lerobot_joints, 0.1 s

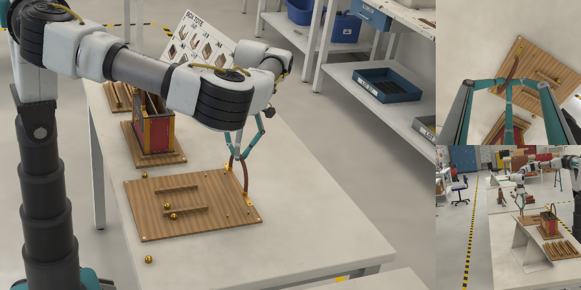R joints 82 54 -92 99 -97 82 54, 493 -218 127, 0 0 -100, -99 12 0, 5, tips 0 -13 199, 5 5 197, -5 5 197. Torso joints 481. Base. Camera -138 -1256 909, 41 75 -53, 90 -43 8
{"j1.pos": 81.9, "j2.pos": 53.6, "j3.pos": -92.4, "j4.pos": 99.5, "j5.pos": -96.6, "j6.pos": 81.8, "j7.pos": 53.6, "grip.pos": 3, "thumb_x.pos": 0.0, "thumb_y.pos": -13.2, "thumb_z.pos": 198.7, "index_x.pos": 4.8, "index_y.pos": 4.6, "index_z.pos": 197.2, "middle_x.pos": -4.8, "middle_y.pos": 4.6, "middle_z.pos": 196.8, "t1.pos": 480.7, "forward.pos": 0.0, "left.pos": 0.0, "turn_left.pos": 0.0}

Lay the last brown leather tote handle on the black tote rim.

{"j1.pos": 82.8, "j2.pos": 53.7, "j3.pos": -91.9, "j4.pos": 100.1, "j5.pos": -95.8, "j6.pos": 83.1, "j7.pos": 53.9, "grip.pos": 6, "thumb_x.pos": 0.0, "thumb_y.pos": 7.8, "thumb_z.pos": 190.6, "index_x.pos": -5.4, "index_y.pos": -13.0, "index_z.pos": 190.0, "middle_x.pos": 5.2, "middle_y.pos": -12.4, "middle_z.pos": 190.8, "t1.pos": 480.7, "forward.pos": 0.0, "left.pos": 0.0, "turn_left.pos": 0.0}
